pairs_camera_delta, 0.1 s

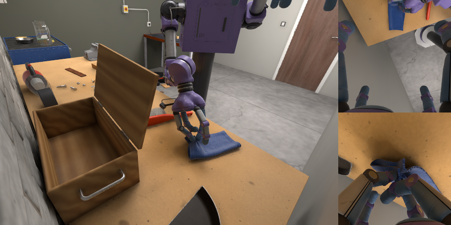R 98 97 655, 18 98 6, 91 -19 37, 1, tips 0 -7 177, -23 0 138, 0 14 180, -72 0 179. L 290 -293 439, -5 84 54, -92 -25 30, 195, tips 0 110 179, 110 0 179, 0 -110 179, -110 0 179. Camera 478, 5 -84 -54

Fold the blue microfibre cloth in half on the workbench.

R: position x=+0 y=+0 z=+0 grip=-1 thumb thumb_x=+0 thumb_y=-3 thumb_z=+0 index index_x=+0 index_y=+0 index_z=+0 middle middle_x=+0 middle_y=-2 middle_z=-2 ring ring_x=+0 ring_y=+0 ring_z=+0 | L: position x=+0 y=+0 z=+0
